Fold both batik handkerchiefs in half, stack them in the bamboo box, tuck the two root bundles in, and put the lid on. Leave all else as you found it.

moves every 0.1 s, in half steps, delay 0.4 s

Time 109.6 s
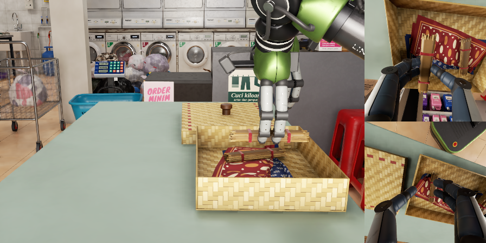C515 R547542451500600500534500406033t500474645i512524647m488524647e633518444 L532547407500600500504500600016t500518645i512484647m488484647e605527360

L503562501500500500500
L504564499
L504560499
L502548499
L502532499t500489496i500510496m500511496
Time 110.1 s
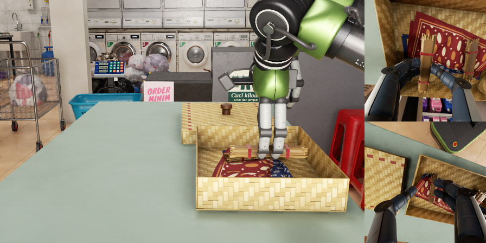C515 R547542451500600500534500406033t500474645i512524647m488524647e633518444 L532557407500600500504500600016t500518645i512484647m488484647e608527358

L502518499t500496499i500503499m500504499
Lt500501500i500499500m500499500
Lt500502500i500498500m500498500
Lt500503500i500497500m500497500
Lt500504500i500496500m500496500
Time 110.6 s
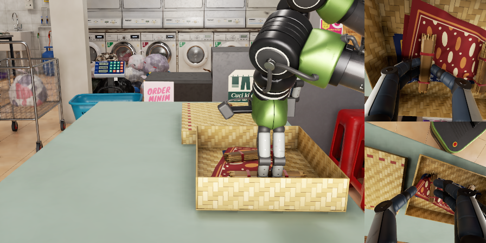C515 R547542451500600500534500406033t500474645i512524647m488524647e633518444 L533567407500600500504500600018t500519645i512484647m488484647e610527357

Lt500506500i500493500m500493500
Lt500503500
Lt500502500m500497499
hold
hold
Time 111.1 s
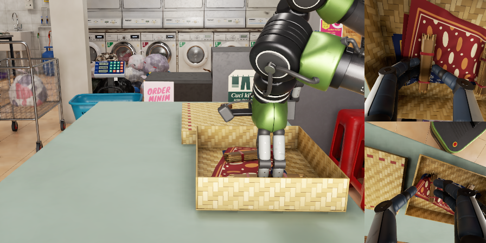C515 R547542451500600500534500406033t500474645i512524647m488524647e633518444 L533567407500600500504500600028t500524645i512479647m488479647e610527357

Li500500499
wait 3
L503484501
L503468501
L501438502
R501498504t500496500i500505500m500505500 L499414498
R494500521t500493500i500508500m500508500 L490406485500498500500
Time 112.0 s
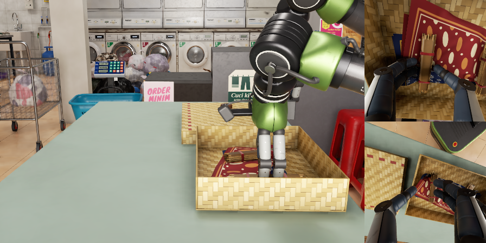C515 R547542451500600500534500406033t500474645i512524647m488524647e633518444 L533566407500600500504500600033t500526645i512475646m488476646e610527357

R489502541500498500500 L481414467500494500500
R477506570499494498500t500496500 L465438444500490500500
R469508595499492498500 L452460424500488500500
R463508614497490499500 L440478410499486498500
R460508620498490501500 L436486403499484498500
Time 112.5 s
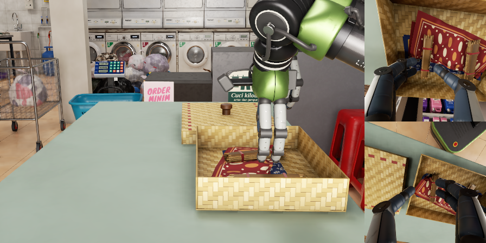C515 R546542454500600500535500406045t500469645i512531647m488530647e632518445 L531551405500600500503500600033t500526645i512475646m488476646e606527359

R459508623498490501500 L435488402498484501500
R461510625498490501500 L436486401498484501500
R461510625498490501500 L436486401498484501500
R462508624498490501500 L436486401498484501500
R464510615500490500500 L440488406498484501500
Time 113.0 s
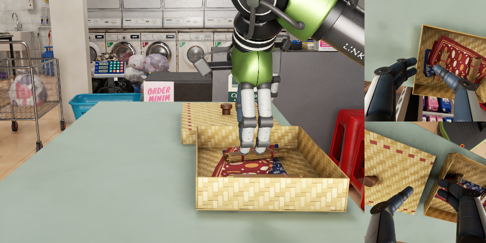C515 R538544477501600498541498409048t500467645i512532647m488532647e626515454 L519545387500600501493499600033t500526645i512475646m488476646e597526359

R469512605500492500500 L446490416498486501500
R476512579 L461492437498490501500
R485508553499496503500 L475492459498494501500
R494504528 L488494479
hold
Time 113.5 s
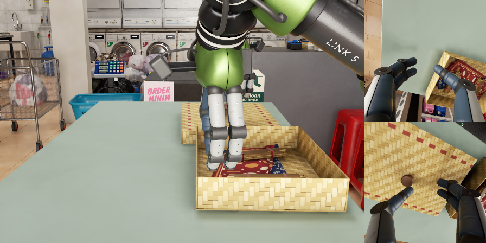C515 R529547502502600497547496412048t500467645i512532647m488532647e618508465 L505543366500600501481499598033t500526645i512475646m488476646e587524355

hold
hold
hold
R502506499
R502514499
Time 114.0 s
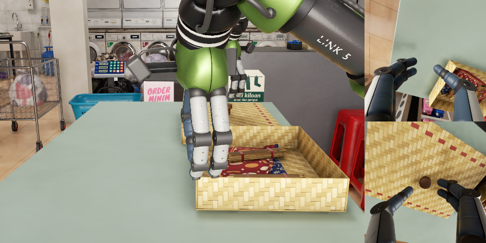C515 R527548509501600497549496413048t500467645i512532647m488532647e616506468 L502542361500600500479500598033t500526645i512475646m488476646e583523353

R503528501
R503538501
R503544501
R503544501
R503536501
R503526501
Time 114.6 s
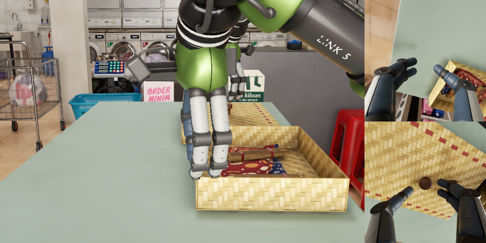C515 R526551509501600497549496413048t500467645i512532647m488532647e616506468 L501542361500600500479500598033t500526645i512475646m488476646e583523353

hold
hold
hold
Rt500504500i500496500m500496500
Ri500495500m500495500
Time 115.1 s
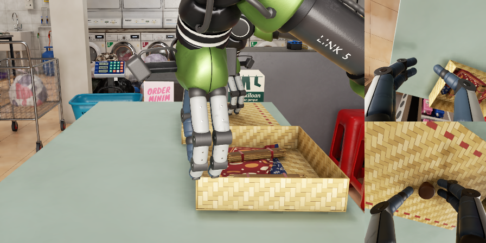C515 R526559509501600497549497413047t500467645i512532647m488532647e617507468 L501542361500600500479500598033t500526645i512475646m488476646e583523353

Rt500504500i500495500m500495500
Rt500505500i500495500m500495500
Ri500495500m500495500
Rt500504500i500495500m500495500
Rt500504500i500495500m500495500
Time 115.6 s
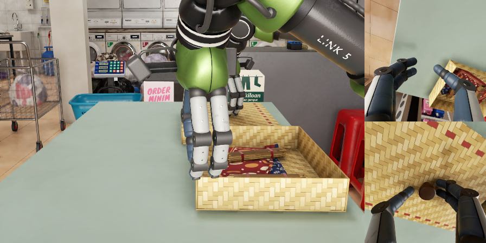C515 R526559509501600497549497413040t500470645i512527647m488527647e617507468 L501542361500600500479500598033t500526645i512475646m488476646e583523353

Rt500504500i500495500m500495500
Rt500504500i500495500m500495500
R504502499t500504500i500495500m500495500
Rt500504500i500495500m500495500
Rt500504500i500499500m500500499
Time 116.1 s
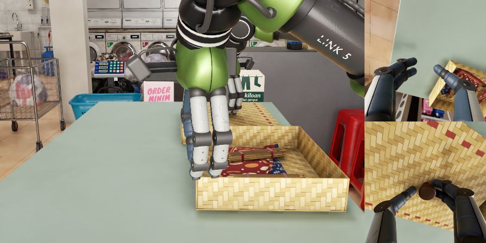C515 R526559509501600497549497413029t500475645i512521647m488521647e617507468 L501542361500600500479500598033t500526645i512475646m488476646e583523353

Rt500504500m500501499
Rt500504500
Rt500504500
Rt500504500
Rt500504500
Rt500504500
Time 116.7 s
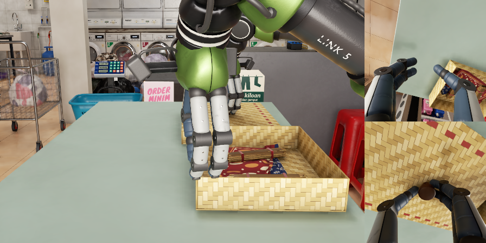C515 R526559509501600497549497413020t500481645i512518647m488519646e617507468 L501542361500600500479500598033t500526645i512475646m488476646e583523353

Rt500502500i500497499m500499500
Rt500506498i500493498m500495499
Rt500510495i500489496m500491497
Rt500511495i500489496m500490497
Rt500511495i500489496
R504490499t500510496
R504476499i500490497
R503450501500500500500
R502428499
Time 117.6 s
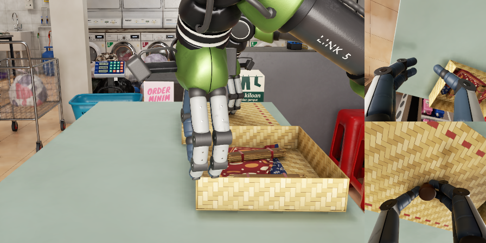C515 R526560509501600497549497413014t500485644i512516646m488517646e617507468 L501542361500600500479500598033t500526645i512475646m488476646e583523353

R501414494
R502414484
R504430459
R505450432
R507474402
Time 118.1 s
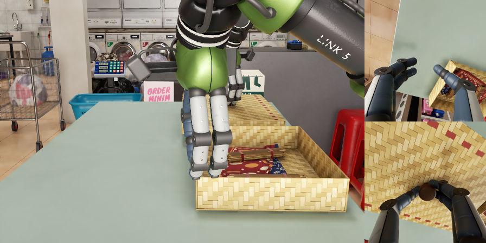C515 R527550509501600497549497413013t500485644i512515646m488517646e616506468 L501542361500600500479500598033t500526645i512475646m488476646e583523353

R509488384500502500500
R510496374
R510498371
R510500371499502498500
R510500371
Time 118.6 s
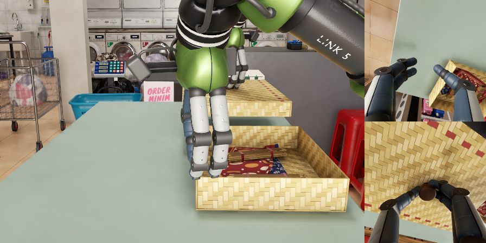C515 R527540494501600497549497413013t500485644i512515646m488517646e617508462 L501542361500600500479500598033t500526645i512475646m488476646e583523353

R509500369
R510500371500502500500
R510500371
R510498371
R509498369
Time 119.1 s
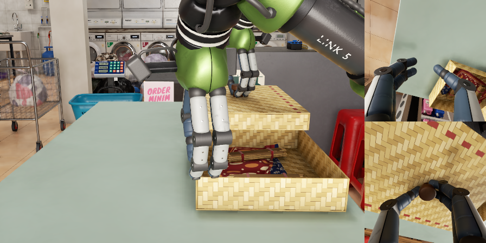C515 R529540463501600497547497412013t500485644i512515646m488517646e619511450 L501542361500600500479500598033t500526645i512475646m488476646e583523354

R508498372500502500500
R509502384
R509506402
R506510433501500502500
R506508462
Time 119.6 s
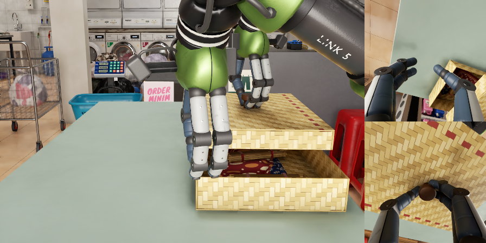C515 R530541438501600497547497412013t500485644i512515646m488517646e619510439 L501542361500600500479500598033t500526645i512475646m488476646e583523354

R504506485
R504502495t500509497m500491497
hold
hold
hold
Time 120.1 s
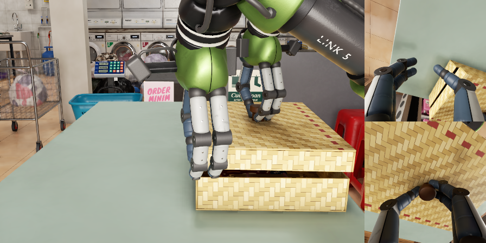C515 R531543424501600498546498411013t500485644i512515646m488517646e619509433 L501542361500600500479500598033t500526645i512475646m488476646e583523354

R503498501
R503502501499500498500
R502506499497500499500
R502510499497500499500
R503510498497500499500
R504512499
R503512501
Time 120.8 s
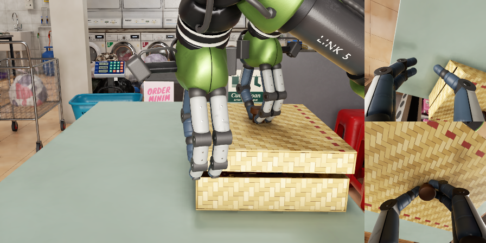C515 R531543424501600498546498411013t500485644i512515646m488516646e619509433 L501542361500600500479500598033t500526645i512475646m488476646e583523354

R503512501
R503512501
R503512501
R503512501
R503510501
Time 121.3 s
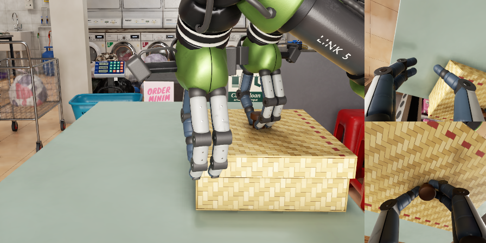C515 R531546424502600497546496411013t500485644i512515646m488516646e620509434 L501542361500600500479500598033t500526645i512475646m488476646e583523354

R503510501
R503512501
R503512501
R503512501
R503512501
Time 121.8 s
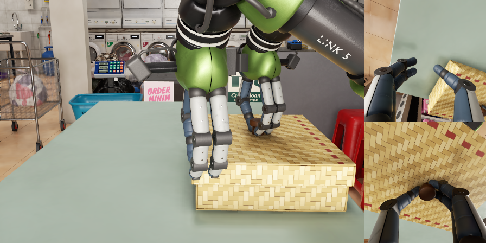C515 R531549424502600496546496411013t500485644i512515646m488516646e620510434 L501542361500600500479500598033t500526645i512475646m488476646e583523354

R503512501
R503512501
R503512501
R503510501
R503510501
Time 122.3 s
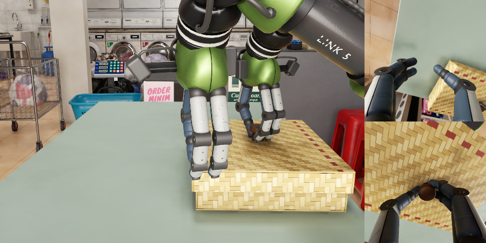C515 R531552424502600497546496411013t500485644i512515646m488516646e621510434 L501542361500600500479500598033t500526645i512475646m488476646e583523354

R503508501
R503498501
hold
hold
hold
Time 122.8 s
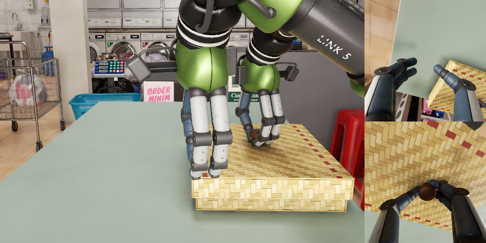C515 R531554424501600497546496411013t500485644i512515646m488516646e621510434 L502542361500600500479500598033t500526645i512475646m488476646e583523354

hold
hold
Rt500507498i500491497m500492497
Rt500503499i500496499m500497499
Rt500499500i500501500m500501500
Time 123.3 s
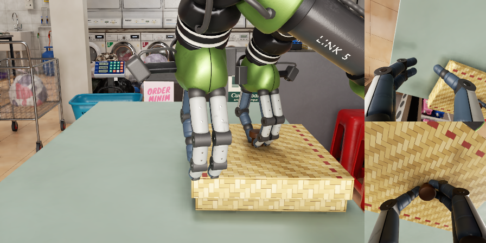C515 R531554424502600497546496411013t500485644i512515646m488516646e621510434 L501542361500600500479500598033t500526645i512475646m488476646e583523354

Rt500498500i500502500m500502500
Rt500497500i500503500m500503500
Rt500496500i500504500m500504500
Rt500487501i500513500m500511500
Rt500483501i500513500m500511500
Rt500483501i500509500
Rt500486501
hold
R503492501
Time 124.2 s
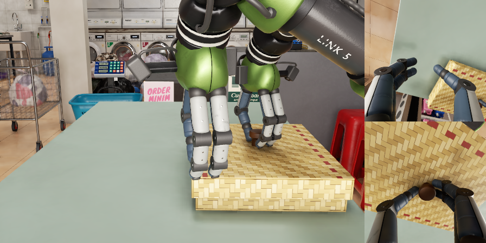C515 R531554423502600497546496411036t500474645i512527647m488527646e621510434 L502542361500600500479500598033t500526645i512475646m488476646e583523354

R503480501
R506456501t500502501
R507432500t500506500
R525418498t500507500
R545416496
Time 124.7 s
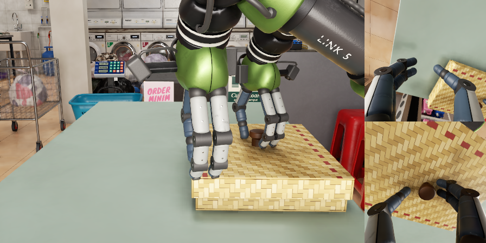C515 R531552424502600497546496411053t500460646i512531647m488531646e621510434 L501542361500600500479500598033t500526645i512475646m488476646e583523354

R570422497
R584430497
R578444498
R561462498
R538478499
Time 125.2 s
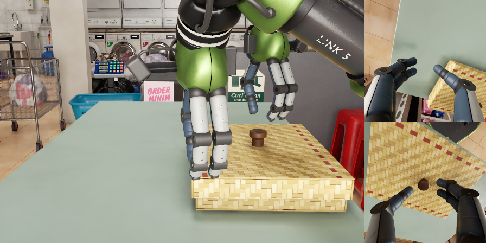C515 R537537423501600496546496411046t500467646i512531647m488531646e622511434 L501542361500600500479500598033t500526645i512475646m488476646e583523354

hold
hold
hold
hold
hold
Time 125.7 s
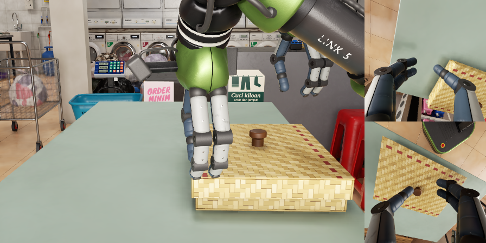C515 R549530423501600496546496411046t500467646i512531647m488531646e628515434 L501542361500600500479500598033t500526645i512475646m488476646e583523354

hold
R503498501
hold
hold
hold
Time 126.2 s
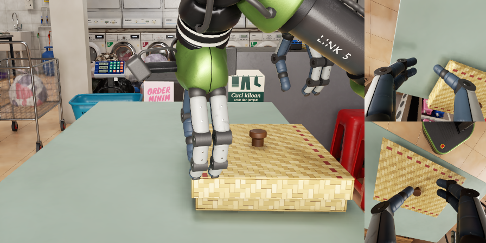C515 R549530423502600497546496411046t500467646i512531647m488531646e628515434 L501542361500600500479500598033t500526645i512475646m488476646e583523354

hold
hold
hold
hold
hold
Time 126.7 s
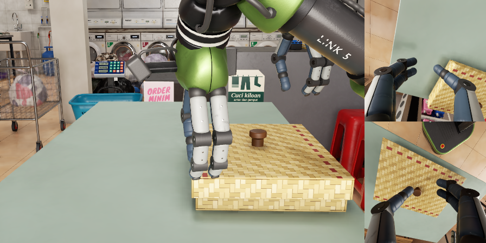C515 R549529423502600497546496411046t500467646i512531647m488531646e628514434 L501542361500600500479500598033t500526645i512475646m488476646e583523354

done
